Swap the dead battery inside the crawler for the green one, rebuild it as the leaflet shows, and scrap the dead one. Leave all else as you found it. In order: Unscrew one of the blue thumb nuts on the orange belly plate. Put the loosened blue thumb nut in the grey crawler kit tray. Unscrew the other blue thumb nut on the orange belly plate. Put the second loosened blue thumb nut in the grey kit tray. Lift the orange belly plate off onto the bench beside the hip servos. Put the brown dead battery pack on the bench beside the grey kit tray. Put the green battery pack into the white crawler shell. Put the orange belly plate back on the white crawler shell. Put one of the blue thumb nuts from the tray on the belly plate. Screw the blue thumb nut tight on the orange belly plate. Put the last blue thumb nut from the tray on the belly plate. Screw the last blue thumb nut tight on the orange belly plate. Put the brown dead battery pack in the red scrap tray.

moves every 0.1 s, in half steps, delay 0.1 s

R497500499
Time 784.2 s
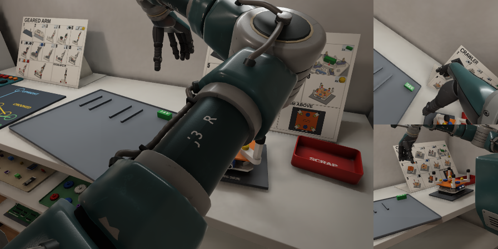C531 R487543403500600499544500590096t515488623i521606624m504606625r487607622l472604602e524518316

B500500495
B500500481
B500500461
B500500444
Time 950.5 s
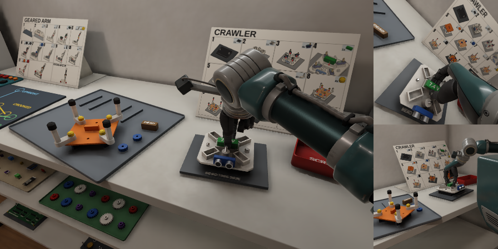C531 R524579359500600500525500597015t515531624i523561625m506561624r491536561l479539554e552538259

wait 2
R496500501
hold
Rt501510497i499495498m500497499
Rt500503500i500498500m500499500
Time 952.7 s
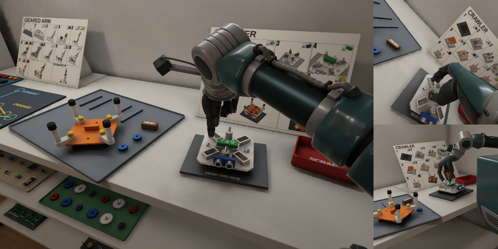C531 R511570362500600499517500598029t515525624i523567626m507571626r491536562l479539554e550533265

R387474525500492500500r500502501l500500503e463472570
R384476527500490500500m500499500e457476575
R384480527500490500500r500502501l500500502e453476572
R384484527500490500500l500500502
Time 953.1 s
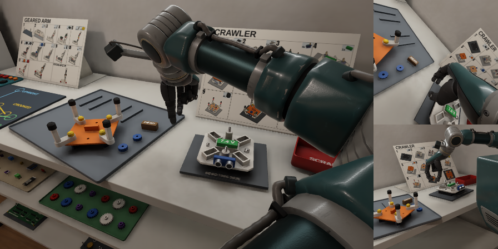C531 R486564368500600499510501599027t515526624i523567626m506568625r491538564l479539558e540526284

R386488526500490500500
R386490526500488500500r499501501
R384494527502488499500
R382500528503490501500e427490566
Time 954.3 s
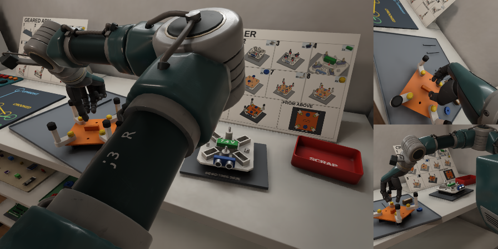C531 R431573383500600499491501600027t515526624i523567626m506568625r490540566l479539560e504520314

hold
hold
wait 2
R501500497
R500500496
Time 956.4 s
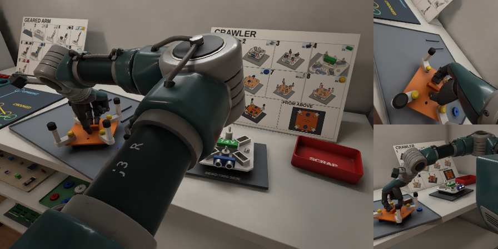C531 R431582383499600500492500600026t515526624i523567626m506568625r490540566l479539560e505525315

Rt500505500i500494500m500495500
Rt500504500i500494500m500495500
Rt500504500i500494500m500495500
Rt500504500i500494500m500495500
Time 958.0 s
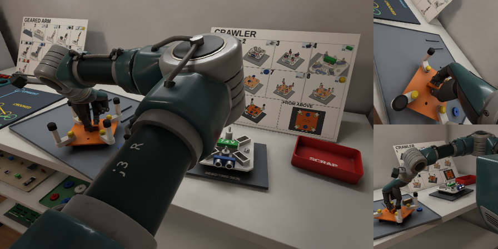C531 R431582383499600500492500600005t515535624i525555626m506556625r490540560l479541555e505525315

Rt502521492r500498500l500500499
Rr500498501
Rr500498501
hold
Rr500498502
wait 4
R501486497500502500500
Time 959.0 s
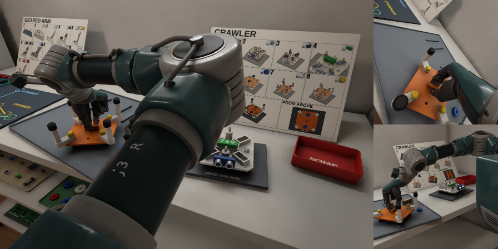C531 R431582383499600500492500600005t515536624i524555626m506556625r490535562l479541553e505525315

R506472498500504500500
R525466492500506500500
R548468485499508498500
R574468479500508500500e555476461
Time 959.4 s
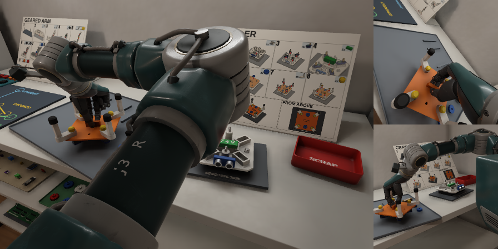C531 R434578382499600500495500600005t515536624i524555626m506556625r490535562l479541553e506523314

R594466476500508500500
R605468471500508500500
R607470471500510500500
R607474471500510500500
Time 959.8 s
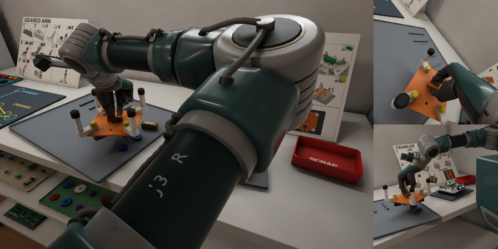C531 R454571377499600500501500600005t515536624i524555626m506556625r490535562l479541553e519519304

R607476472500510500500e564496434
R607476472499510498500e559496431
R607476472499510498500e555498428
R607478472500510500500e551504428
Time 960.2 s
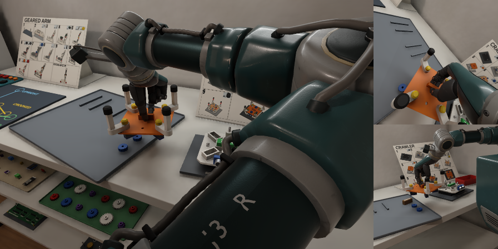C531 R476567371500600500509500600005t515536624i524555626m506556625r490535562l479541553e533518290

R608480474500510500500e547506428
R607482472500510500500e541512430
R607484472500510500500e537512430
R606486473500510500500e530512434
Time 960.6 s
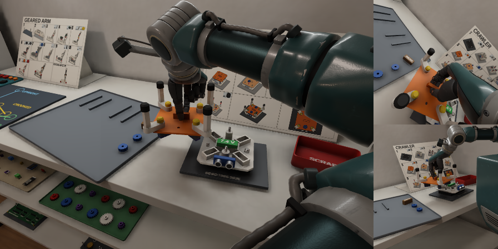C531 R499563365499600501516500599005t515536624i524555626m506556625r490535562l479541553e543519275

R604488476499510498500e525510438
R593496478499508498500
R574502481498508501500
R545512489498506501500
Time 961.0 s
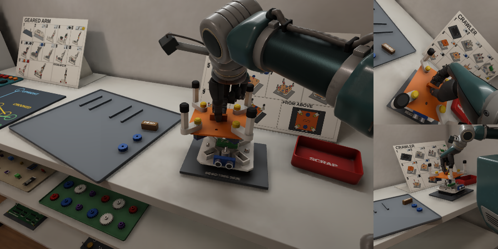C531 R519562360499600500522500598005t515536624i524555626m506556625r490535562l479541553e549522262

R521514494499506498500
R504510499
hold
R497498499
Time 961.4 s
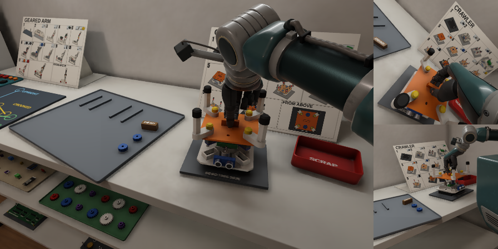C531 R524565359499600500525500597005t515536624i524555626m506556625r490535562l479541553e550524258

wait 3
R496498501
R494498502
hold
hold
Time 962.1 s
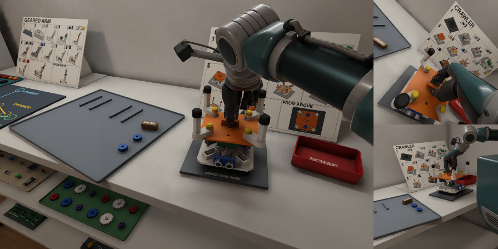C531 R524565359499600500525500597005t515536624i524555626m506556625r490535562l479541553e550524259

hold
R497500499503502501500
R497506499503502503500
R497510499505504502500
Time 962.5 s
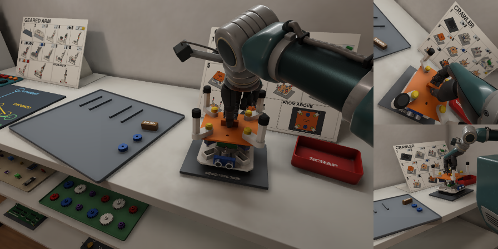C531 R524565359499600501526500597005t515536624i524555626m506556625r490535562l479541553e550524258

R497510499505502502500
R497508499
R497508499500500500500
R496510500
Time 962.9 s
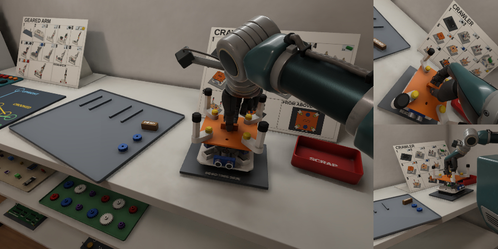C531 R524567359497600503527498596005t515536624i524555626m506556625r490535562l479541553e551527257

R496512500
R498510501
R498510501
R497508499
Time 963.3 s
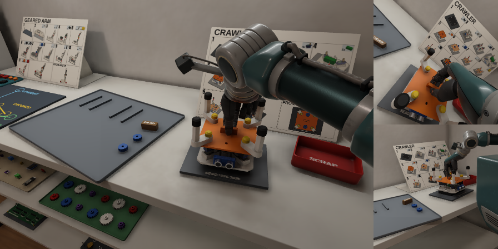C531 R524570359497600503527498596005t515536624i524555626m506556625r490535562l479541553e551528257

R496510500
R497510499
R498510501
R498510501
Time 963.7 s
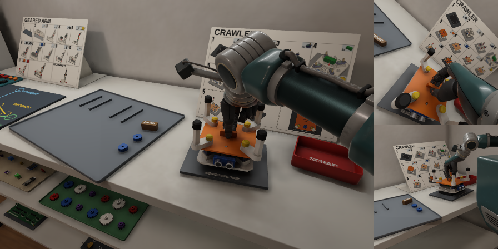C531 R524573359498600503527498596005t515536624i524555626m506556625r490535562l479541553e551529257

R496510500
R496510500
R497508499e499496498
Re499496498
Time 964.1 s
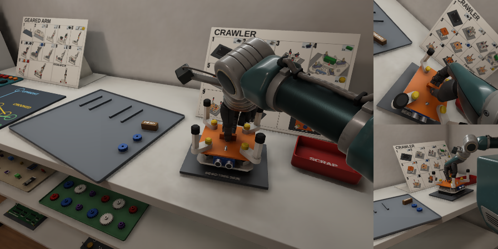C531 R524574359498600503527498596005t515536624i524555626m506556625r490535562l479541553e551530257

R498498501e501506502
hold
hold
R497498499
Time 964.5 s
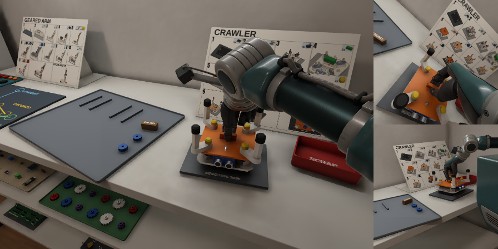C531 R524574359497600503527498596005t515536624i524555626m506556625r490535562l479541553e551530257

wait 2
R497500499t501512496i499495498m500495498
Rt500501500i500499500m500499500
Rt500499500i500501500m500501500
Rt500498500i500501500m500501500
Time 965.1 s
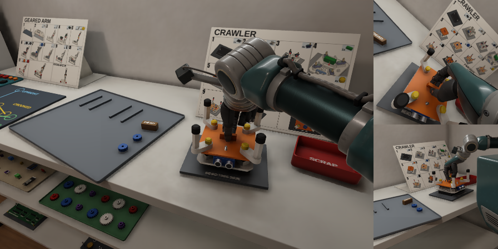C531 R524574359498600503527498596007t515535625i524556626m506557625r490535562l479541553e551530257

Rt500498500i500502500m500502500
Rt500498500i500503500m500503500
Rt500495500i500508500m500506500r500501501l500500502
Rt500496500i500506500r500502501l500500503
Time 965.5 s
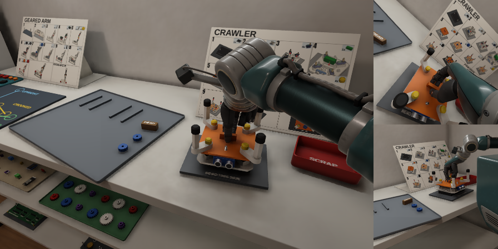C531 R524575359498600503527498596012t515532625i524559626m506559625r490535562l479541553e551530257

Ri500504499r500503503
Rr500503503l500499504
R498488501m500501500r500503503
R498468501r500502501l500499503
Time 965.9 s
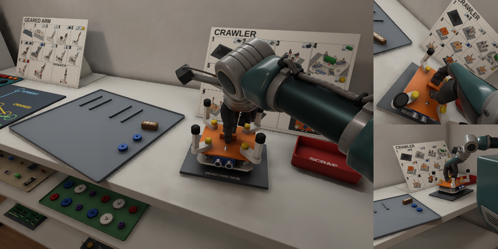C531 R524574359497600503527498596020t515529624i524564625m506564625r490538565l479540558e551530257

R496454500
R496456500
R496470500
R498484501
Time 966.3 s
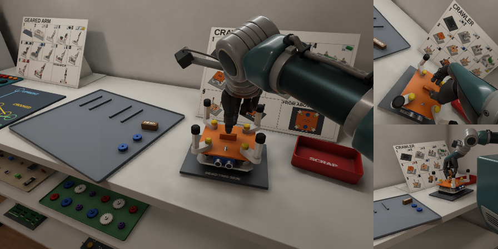C531 R524566359498600503527498596021t515529624i524564625m506564625r490540566l478539560e551527257

hold
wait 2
Ri499502501
Rt500492502i499511503m500494496
Rt500478502i497525502m499482479
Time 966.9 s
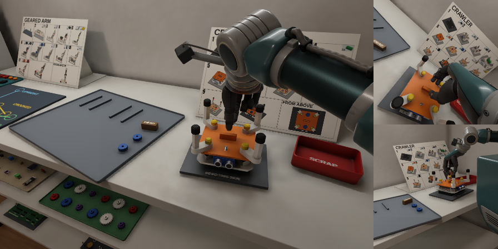C531 R524565359498600503527498596023t515527625i523568626m506563624r490540566l478539560e551527257

Rt500466500i495534499m499481463
Rt501467497i493530496m500488460
Ri494517496m501496473
Rm501499489
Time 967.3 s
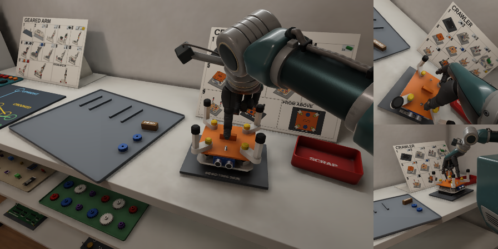C531 R524565359498600503527498596065t515494625i518602625m505544584r490540566l478539560e551527257

Rm501499494
Rm500500496
R496492500t500504501i500495501
R491474499t500510501i500490501
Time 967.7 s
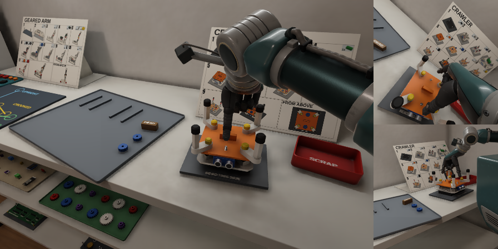C531 R524565359498600503527498596071t515488623i515605624m506543575r490540566l478539560e551527257

R483460500t500514501i500488501
R467454504t500513500i500487500
R448458505499500498500t499511500i499487500e484468526
R426470508t499513500i499487500e480466536
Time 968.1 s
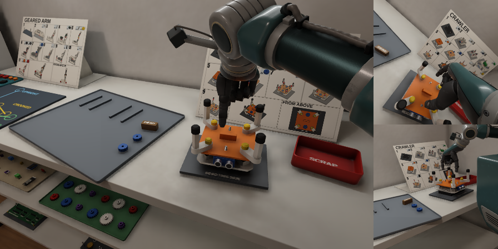C531 R520558360498600503527498596048t516503624i515589625m506543574r490540566l478539560e550523259

R407486511t500514500i500487500e477470544
R400500514497500499500t500512500i500489500e474476553
R397512513t500509500i500495500e470482559
R397520513t500501500i500496500e468486560
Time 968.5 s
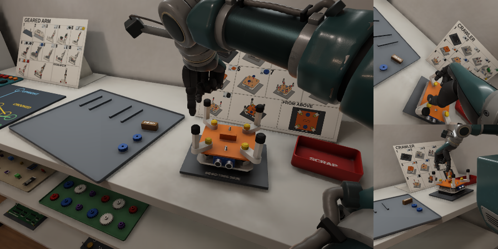C531 R502556362499600502527499596026t515518624i515574625m506543574r490540566l478539560e545517268

R397528511t500502500e465492563
R399534512i500496500e461494565
R401540511499498498500t501508499i501491499m500500498r500501498l500500498
R406544512t500502500i500498500m500501500r500501500l501500500
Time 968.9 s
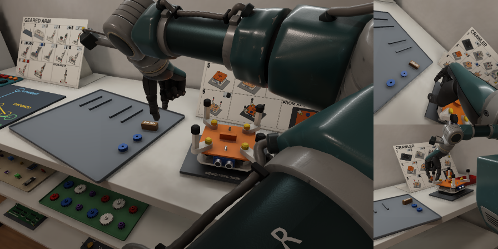C531 R482562365499600501527499596021t515521624i515571625m506543574r490540566l478539560e538514281

R407548511i500502500m500500501r500500501
R412552511t499497500l500500501
R419554508498500501500t500498500
R434552507t500499500e455516550
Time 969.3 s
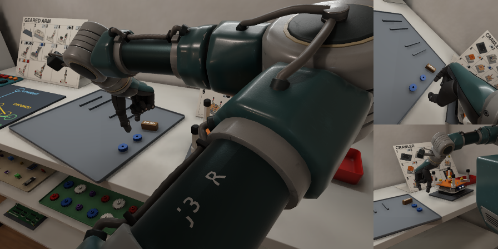C531 R463572367500600501526499597020t515522624i515571625m506543574r490540566l479539560e528516295

R455544505499500498500e466512535
R475534503e482510520
R489524500
hold
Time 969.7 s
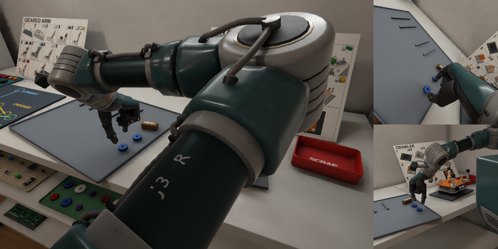C531 R455581368500600500526500596021t515522624i515572625m506543574r490540566l478539560e521519303

hold
R497498499
hold
R498506501
R500518500
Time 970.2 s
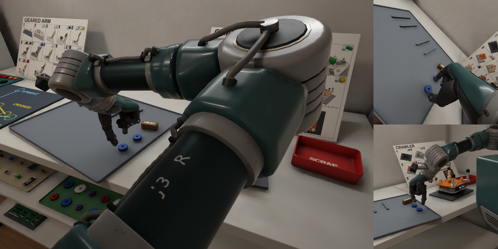C531 R455581368500600500526500596021t515522624i515572625m506543574r490540566l478539560e521519303

R500528500e502508506
R500532500
R498530501
R497526499
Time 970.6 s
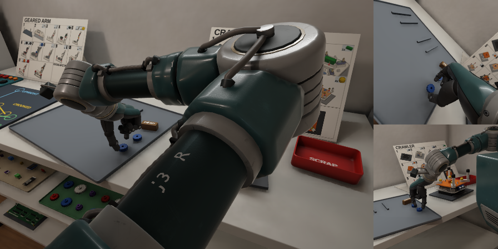C531 R455587368500600500526500596021t515522624i515572625m506543574r490540566l478539560e521521304

R499514498
R499506498
hold
hold
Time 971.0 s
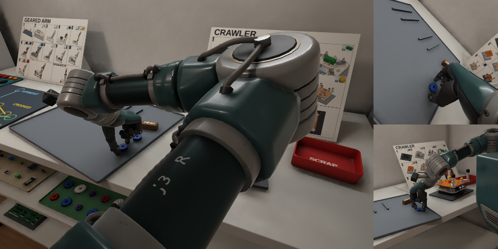C531 R456589368500600500526500596021t515522624i515572625m506543574r490540566l478539560e521523305

Rt500505500i500496500
Rt500511500i500490500
Rt500512500i500489500
Rt500503500i500496500
Rt501504498i501496498m500500499r500500499l501500499
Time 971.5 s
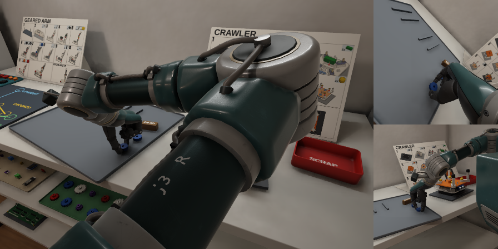C531 R455589368500600500526500596011t515529625i515566626m506543574r490540566l478539560e521523305

Rt501509497i501491497m500500497r500500497l501500497
Rt501512496i501489496
Rm500500497r500500497
R500492500t501512497i502488497m500500497r500500497l500500498
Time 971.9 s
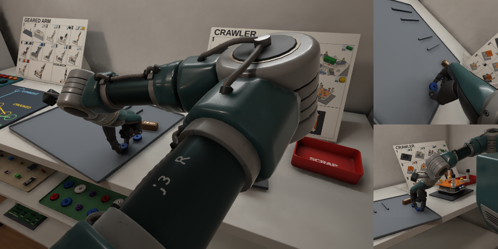C531 R456589368500600500526500596010t515529624i515565625m506543572r490540563l479539557e521523305

R506474500m500500497l500500498
R523452499m500500497r500500497l500500498
R547436499m500500497r500500497l501501498
R569430501
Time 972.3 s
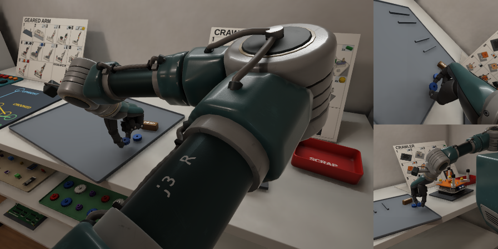C531 R460581369500600500526500596010t515529624i516565625m506544568r491540560l479540554e524519301

R582428500m500500497r500501497l500501498e549472440
R589430501e548474436
R593434502m500500497r499501498l500500498e545482435
R598440502e543492435
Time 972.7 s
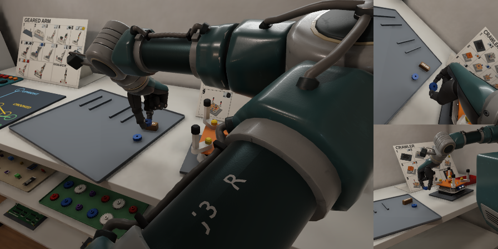C531 R476569369500600500526500597010t515529624i516565625m506544565r491541557l479541552e532515291

R600446501m500501498r499501499l500501499e540498439
R601452501e535502443
R604458502e531506449
R606468501m500501500r500502499e528510452
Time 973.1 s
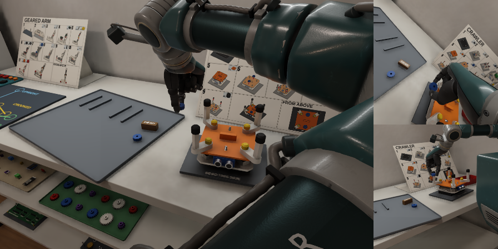C531 R497558369500600500526500597010t515529624i516565625m506544563r490541556l478541551e540514279

R606484501e526516457
R598504502
R582524502
R561544502
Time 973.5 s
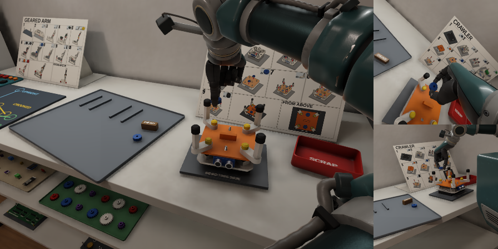C531 R519556369500600500526500597011t515529624i516565625m506545563r490543556l478542551e545517270

R538558502
R520562501
R506550500
R499530498
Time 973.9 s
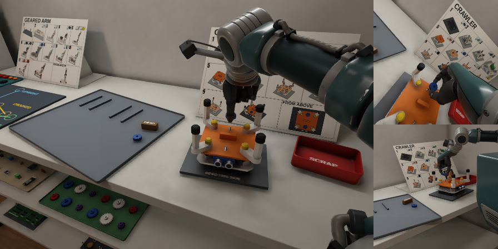C531 R527568369500600500526500597011t515529624i516565625m506545563r490543556l478542551e548524267

R497512499
hold
hold
R498504501500498500500e499494498
R498508501e500500500
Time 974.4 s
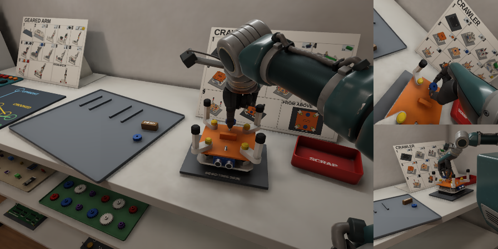C531 R527570369500600500526500597011t515529624i516565625m506545563r490543556l478542551e548526267

R498508501
R497508499500502500500
R497506499500506500500
R497506499500512500500
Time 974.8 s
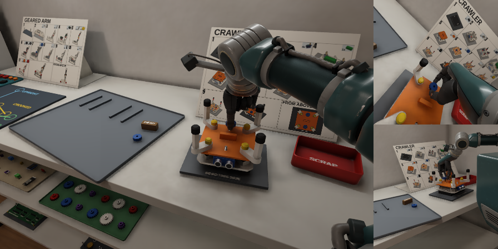C531 R527572369500600500526500597011t515529624i516565625m506545563r490543556l478542551e549526267

R496506500500522500500
R496508500500532500500
R496510500499548498500
R496512500497564499500e481482538
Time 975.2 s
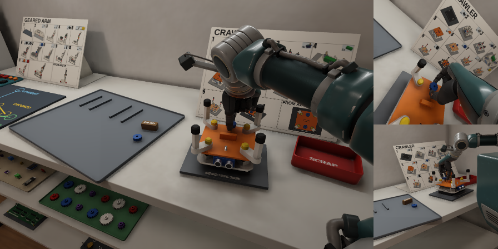C531 R527573369500600501539500592011t514530624i516565625m506545563r490543556l478542551e548525268

R496510500498584501500e470478555
R498506501500600500500e459478570
R499504498499606498500
R499502498499598498500
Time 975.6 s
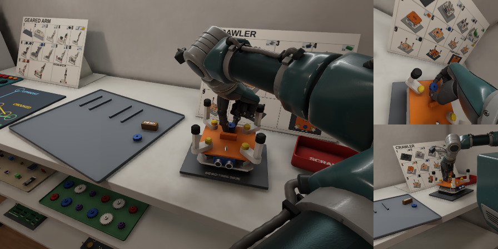C531 R527574369499600500582501558011t514529624i516564625m506545563r490543556l478542551e542521278

R497502499499564498500t504513497i501490497
hold
hold
hold
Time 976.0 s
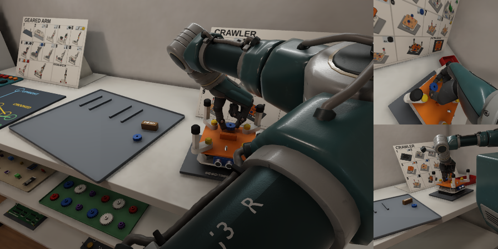C531 R527574368500600500599500515011t515528624i516564625m506545563r490543556l478542551e536521289

R497502499498488501500t502510498i501493498e504498494
R496502501498470501500t500503499i500498499
R496500501500432500500t499499500i500501500
R498500501500396500500t499498500i500501500e551512422
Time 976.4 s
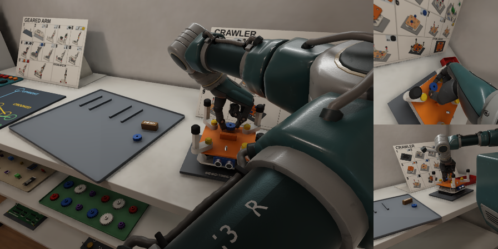C531 R527574368500600500597500523012t516528624i516565625m506545563r490543556l478542551e537520287

R498498501500378500500t499498500i500501500
R497496499500378500500t499498500i500502500e545524418
R496496501502388499500t499498500i500502500e532524435
R496496501503398501500t500498500m500499502r500499502l500499501
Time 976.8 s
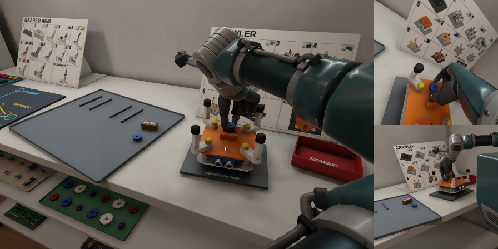C531 R527574369500600498554501584015t515526624i515566625m506545563r490543556l478542551e546524271

R496496501503402501500i500502500m500499506r500498504
R498498501503404501500m500498507r500499503l501498505
R499498503502406499500m500499507r500499506l501499503
R496498501502402499500m500499504r500499505e493578542
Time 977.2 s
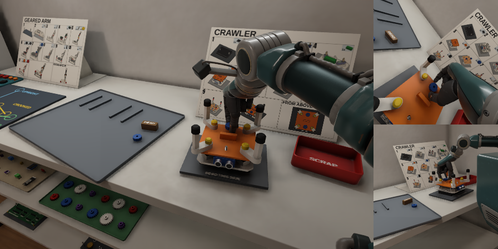C531 R527574369500600499479501598017t515524624i515569625m506543569r490542559l479540554e550533267

R496500501500394500500m500500502r500500504l501499503
R497508499501404502500m500500502r500500502
R496502500501442502500r500500502
Rm500500502l500500502
